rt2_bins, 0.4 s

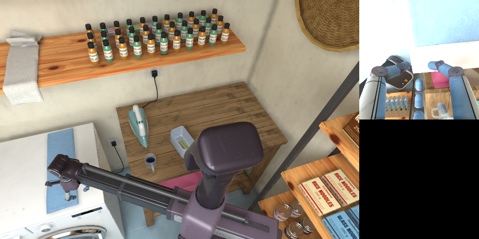R -62 751 134, 0 0 -100, 99 15 0, 44, tips 0 -30 146, 26 15 147, -26 15 146. Camera -288 156 1250, 59 25 -77, 44 -90 4

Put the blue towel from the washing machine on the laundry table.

0 94 168 128 127 129 75 176 128 128 128 128 128 128 128 128 128
